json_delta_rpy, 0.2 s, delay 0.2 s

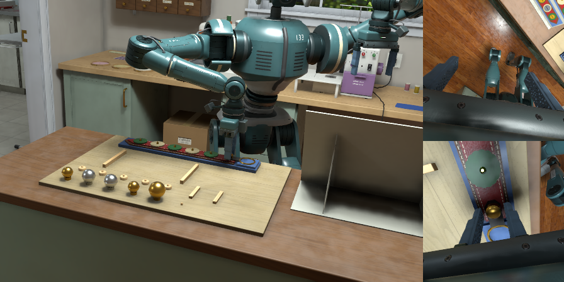R 332 -221 50, 0 0 -100, -85 53 0, 35. L 364 204 322, 0 0 -100, 0 -100 0, 110. Base. Camera 1588 -613 581, -90 24 -35, 23 97 6

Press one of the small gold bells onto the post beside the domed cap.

{"right": {"position": {"x": 0.5, "y": -1.0, "z": 11.0}, "grip": 0.37}}
